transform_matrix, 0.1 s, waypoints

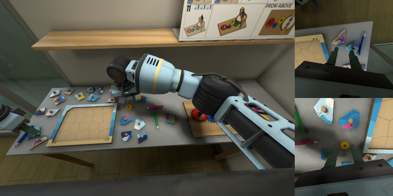R 530 74 802, 1 -1 -100, -25 97 -2, 42. L 399 463 816, 1 0 -100, 33 94 1, 35. Base. Head -3 52. Camera 211 -4 1237, 62 -3 -78, -5 -100 0
right matrix: -0.969 -0.248 0.012 0.530 -0.249 0.969 -0.012 0.074 -0.009 -0.015 -1.000 0.802; gripper: 0.042
left matrix: -0.945 0.328 0.011 0.399 0.328 0.945 0.004 0.463 -0.009 0.007 -1.000 0.816; gripper: 0.035
base: 0.000 0.000 0.000
head: -0.050 0.899

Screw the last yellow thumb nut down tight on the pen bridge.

right matrix: -0.969 -0.248 0.012 0.530 -0.248 0.969 -0.013 0.074 -0.009 -0.015 -1.000 0.802
left matrix: -0.983 0.184 0.010 0.379 0.184 0.983 0.003 0.523 -0.009 0.005 -1.000 0.814; gripper: 0.034
base: 0.001 0.000 0.000
head: -0.052 0.899
